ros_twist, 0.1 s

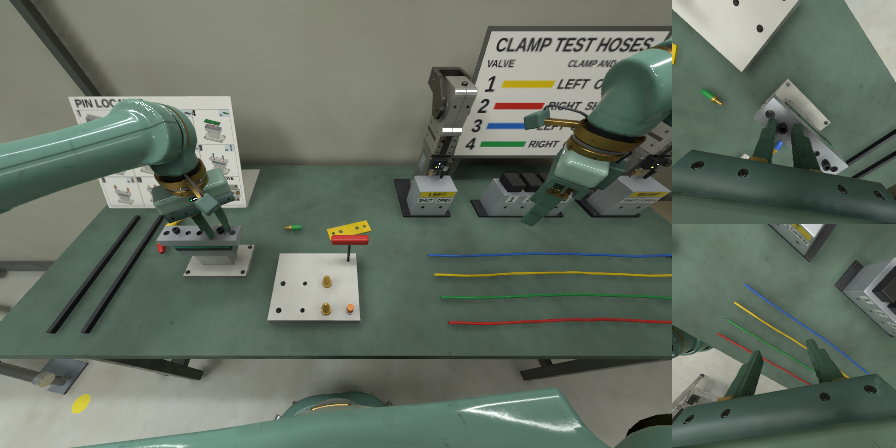R 401 -404 201, 0 -1 -100, 69 -72 0, 61. L 460 210 137, 0 1 -100, -43 90 1, 22. Base. Camera 149 -7 502, 63 -6 -77, -9 -100 0

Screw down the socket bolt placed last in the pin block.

right_twist: {linear: {x: 0.000, y: 0.000, z: 0.000}, angular: {x: 0.00, y: 0.00, z: 0.00}}
right_gripper: {position: 0.061}
left_twist: {linear: {x: -0.004, y: -0.005, z: -0.002}, angular: {x: 0.00, y: -0.02, z: 2.22}}
left_gripper: {position: 0.022}
cmd_vel: {linear: {x: 0.000, y: 0.000}, angular: {z: 0.00}}
